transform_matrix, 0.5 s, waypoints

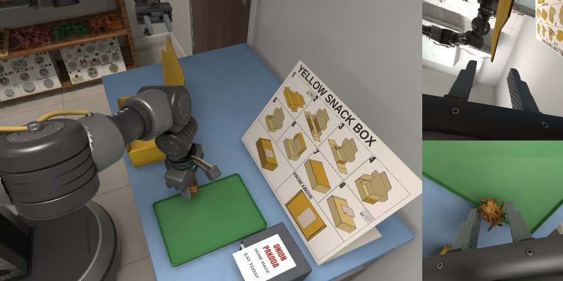R 612 -275 867, 7 -3 -100, -64 -77 -2, 37. L 652 174 1061, 1 -100 0, 100 1 -9, 45. Base. Camera 543 -664 1528, 20 61 -77, 95 -31 0
right matrix: 0.766 -0.640 0.069 0.612 -0.639 -0.768 -0.032 -0.275 0.074 -0.019 -0.997 0.867; gripper: 0.037
left matrix: -0.090 0.996 0.006 0.652 -0.002 0.006 -1.000 0.174 -0.996 -0.090 0.001 1.061; gripper: 0.045
base: 0.000 0.000 0.000

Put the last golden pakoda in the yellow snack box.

right matrix: 0.937 -0.121 0.327 0.576 -0.122 -0.992 -0.017 -0.214 0.327 -0.024 -0.945 0.896; gripper: 0.035
left matrix: -0.089 0.996 0.007 0.651 -0.002 0.006 -1.000 0.175 -0.996 -0.089 0.001 1.062
